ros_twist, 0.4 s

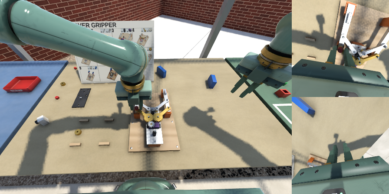R 423 -340 151, 0 0 -100, -76 -65 0, 19. L 412 31 82, 0 0 -100, 1 -100 0, 23. Base. Camera 182 -2 432, 62 -1 -78, -2 -100 0

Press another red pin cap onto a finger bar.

right_twist: {linear: {x: 0.000, y: 0.000, z: 0.000}, angular: {x: 0.00, y: 0.00, z: 0.00}}
right_gripper: {position: 0.019}
left_twist: {linear: {x: 0.035, y: 0.128, z: 0.062}, angular: {x: 0.00, y: 0.00, z: 0.00}}
left_gripper: {position: 0.028}
cmd_vel: {linear: {x: 0.000, y: 0.000}, angular: {z: 0.000}}
